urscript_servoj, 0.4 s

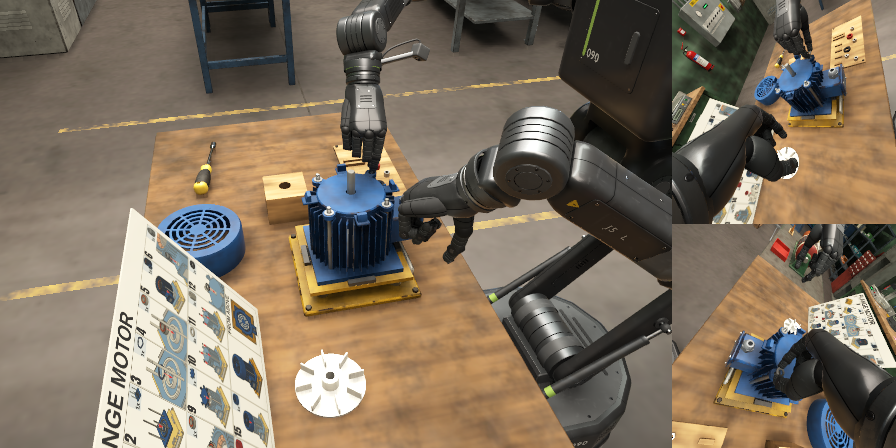R joints 94 25 -98 83 109 -50 -29, 507 9 205, 0 0 -100, 18 98 0, 3, tips 15 33 124, 16 59 125, 7 44 67, -10 42 59, -22 40 54. L joints 50 50 -25 96 82 -87 -27, 495 283 243, 0 0 -100, -57 82 0, 22, tips 15 -21 124, 15 -72 125, 6 -44 74, -10 -40 66, -21 -39 59. Torso joints 308. Base. Camera 720 756 702, -15 -76 -64, -98 20 -1
servoj([1.6333, 0.4300, -1.7023, 1.4471, 1.9104, -0.8675, -0.5039]) # right
rq_move(246) # right
set_thumb([0.015, 0.033, 0.124]) # right
set_index([0.016, 0.059, 0.125]) # right
set_middle([0.007, 0.044, 0.067]) # right
set_ring([-0.010, 0.042, 0.059]) # right
set_little([-0.022, 0.040, 0.054]) # right
servoj([0.8727, 0.8672, -0.4394, 1.6699, 1.4308, -1.5214, -0.4725]) # left
rq_move(196) # left
set_thumb([0.015, -0.021, 0.124]) # left
set_index([0.015, -0.072, 0.125]) # left
set_middle([0.006, -0.044, 0.074]) # left
set_ring([-0.010, -0.040, 0.066]) # left
set_little([-0.021, -0.039, 0.059]) # left
set_torso([0.308])
set_base([0.000, 0.000, 0.0000])

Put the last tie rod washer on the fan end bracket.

servoj([1.6270, 0.4307, -1.7052, 1.4517, 1.9028, -0.8601, -0.5007]) # right
rq_move(255) # right
set_thumb([0.016, 0.038, 0.122]) # right
set_index([0.016, 0.055, 0.124]) # right
set_ring([-0.010, 0.041, 0.060]) # right
set_little([-0.021, 0.040, 0.054]) # right
rq_move(197) # left
set_index([0.015, -0.073, 0.125]) # left
set_middle([0.006, -0.044, 0.075]) # left
set_base([0.000, 0.000, -0.0001])
